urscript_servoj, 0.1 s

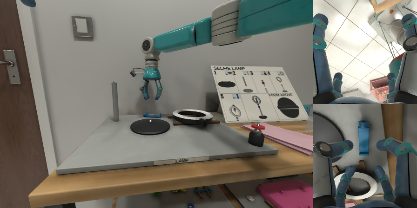R joints 104 44 -91 52 109 -89 107, 627 -258 112, 0 0 -100, 19 -98 0, 52, tips 0 -33 123, 33 0 123, 0 33 123, -33 0 123. L joints 109 45 -51 96 -67 115 -7, 403 112 287, 0 0 -100, 0 -100 0, 126, tips 0 73 123, 73 0 123, 0 -73 123, -73 0 123. Torso joints 281. Base. Head -27 10. Camera 162 -43 165, 88 -45 -17, -46 -89 0
servoj([1.8117, 0.7727, -1.5850, 0.9045, 1.9011, -1.5449, 1.8606]) # right
rq_move(150) # right
set_thumb([0.000, -0.033, 0.123]) # right
set_index([0.033, 0.000, 0.123]) # right
set_middle([0.000, 0.033, 0.123]) # right
set_ring([-0.033, 0.000, 0.123]) # right
servoj([1.8949, 0.7863, -0.8892, 1.6740, -1.1685, 2.0089, -0.1165]) # left
rq_move(0) # left
set_thumb([0.000, 0.073, 0.123]) # left
set_index([0.073, 0.000, 0.123]) # left
set_middle([0.000, -0.073, 0.123]) # left
set_ring([-0.073, 0.000, 0.123]) # left
set_torso([0.281])
set_base([0.000, 0.000, 0.0000])
set_head([-0.4733, 0.1693])

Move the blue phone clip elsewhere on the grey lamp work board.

servoj([1.7938, 0.7775, -1.5842, 0.9228, 1.8926, -1.5247, 1.8654]) # right
servoj([1.8952, 0.7852, -0.8898, 1.6727, -1.1689, 2.0091, -0.1167]) # left
set_base([0.000, 0.000, -0.0001])
